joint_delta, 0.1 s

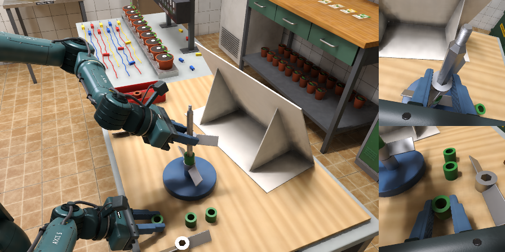R joints 70 8 -124 95 -5 -67 -64, 475 52 31, 81 30 -50, 34 -94 0, 26. L joints 57 39 -75 110 10 -86 -95, 564 194 174, 78 24 -57, 30 -95 0, 29. Torso joints 507. Camera 525 -356 656, 5 77 -63, 100 -6 0

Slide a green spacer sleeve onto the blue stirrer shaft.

R500500500500500500500474 L481496489485477518514471
